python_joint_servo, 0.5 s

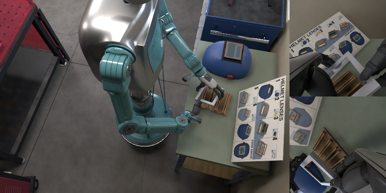R joints 3 22 -30 74 92 -41 70, 367 -73 961, 19 98 7, 27 2 -96, 0, tips 14 39 123, 21 51 124, 4 52 125. L joints 9 6 -47 84 -14 -39 45, 412 -26 959, 17 -23 -96, -94 27 -23, 96, tips 16 20 118, 21 -113 120, 4 -113 122. Torso joints 565. Base. Camera 275 -651 2244, -15 38 -91, 97 24 -6
right.servo_j([0.044, 0.391, -0.524, 1.290, 1.601, -0.724, 1.222])
right.gripper.move(0.000)
right.move_thumb(0.014, 0.039, 0.123)
right.move_index(0.021, 0.051, 0.124)
right.move_middle(0.004, 0.052, 0.125)
left.servo_j([0.165, 0.108, -0.821, 1.461, -0.240, -0.677, 0.778])
left.gripper.move(0.096)
left.move_thumb(0.016, 0.020, 0.118)
left.move_index(0.021, -0.113, 0.120)
left.move_middle(0.004, -0.113, 0.122)
torso.move(0.565)
base.move(0.000, 0.000, 0.000)

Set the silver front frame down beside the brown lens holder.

right.move_thumb(0.019, 0.076, 0.102)
right.move_index(0.018, 0.029, 0.112)
right.move_middle(0.005, 0.043, 0.120)
left.servo_j([0.167, 0.101, -0.821, 1.451, -0.245, -0.672, 0.780])
left.move_thumb(0.015, 0.013, 0.122)
left.move_index(0.021, -0.111, 0.121)
left.move_middle(0.004, -0.103, 0.125)
